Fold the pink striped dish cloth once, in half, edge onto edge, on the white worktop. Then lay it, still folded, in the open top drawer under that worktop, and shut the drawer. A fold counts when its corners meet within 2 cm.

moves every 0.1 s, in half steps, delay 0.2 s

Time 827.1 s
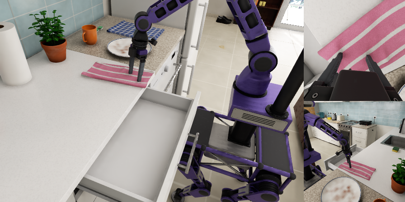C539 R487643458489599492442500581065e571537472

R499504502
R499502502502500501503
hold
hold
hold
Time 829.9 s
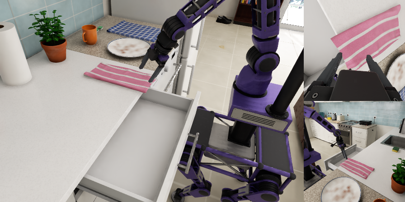C539 R500632448461590520443459571067e593524456

R519508493527486521500
R514514494527486521500
R512520495525488521500
R509526497525488521500
R506532496527486521500
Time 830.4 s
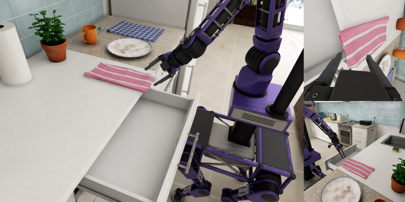C539 R506635447441574533445433550067e599522450

R506534496526486523500
R506534496522486522500
R504526495518488516500
R503518497513492511500
R501510498508496507500
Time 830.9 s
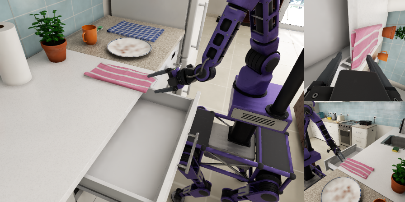C539 R508643446424552539455415526067e587528441

R500504500
hold
hold
R490496505
R480490510
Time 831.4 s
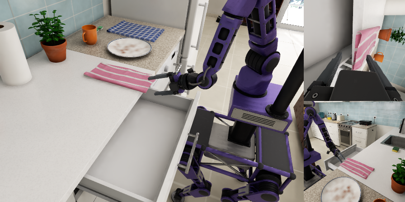C539 R508645446421547540458411521067e582532437

R470488514
R466488514
R468492515
R474496510
R484490505
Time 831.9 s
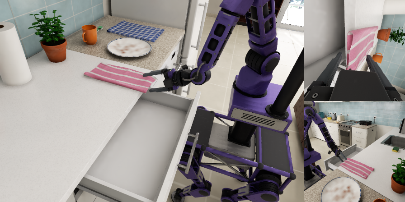C539 R501643449421547540458412521067e582531439

R493480502
R500474500
R500476500500500500493
R505490497
R506504496500500500481
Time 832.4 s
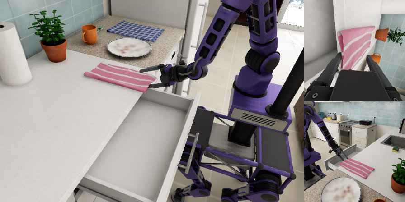C539 R498638450421547540458412521065e584530441

R508512496
R508514496500500500476
R508512494
R508512496500500500472
R507510498
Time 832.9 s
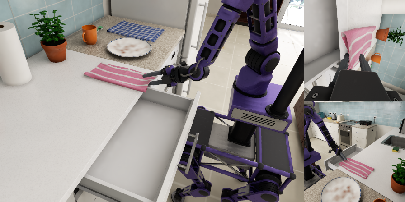C539 R500640449421547540458412521023e584530441

R505508497
hold
hold
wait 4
Re491502516
Re484502531
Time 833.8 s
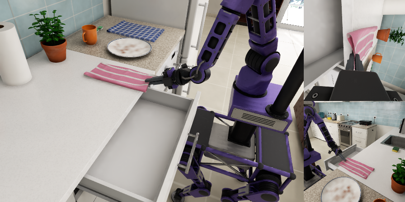C539 R501641448421547540458412521003e583531440

Re483504534
Re482506536
Re482506536
Re482508538
Re482510538
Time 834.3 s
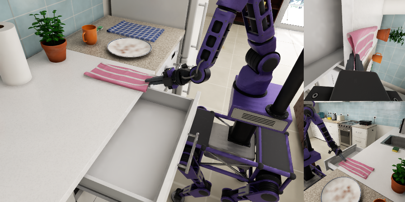C539 R501641448421547540458412521003e579531447

Re481512540
Re478514541
R499492502498502499500e492506533
R502474501494508498500e520488515
R506452500490516497500e552470502
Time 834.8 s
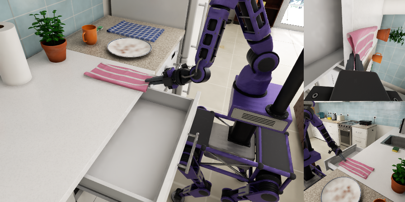C539 R501641448421547540458412521003e574534458

R509430499485522495500
R509418497482526492500
R512418495480528491500
R512426495480530491500
R511434497480530491500
